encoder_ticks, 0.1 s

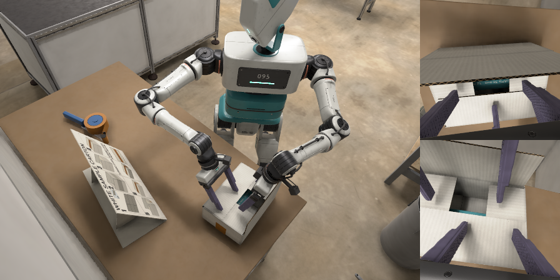R joints 78 45 -79 99 -97 63 -3, 551 -112 901, 30 42 -86, 82 -57 0, 90. L joints 81 6 -69 60 84 -94 -67, 538 -23 917, -8 -25 -96, 87 -49 6, 128. Torso joints 327. Base. Camera 1043 -170 1853, -63 -2 -78, -7 100 3
2933,2562,1149,3172,949,2759,2013,90,2965,2119,1264,2735,3008,982,1281,128,327,0,0,2048

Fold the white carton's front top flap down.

2925,2557,1138,3167,938,2759,2014,90,2975,2205,1309,2894,3018,966,1468,88,326,0,0,2048
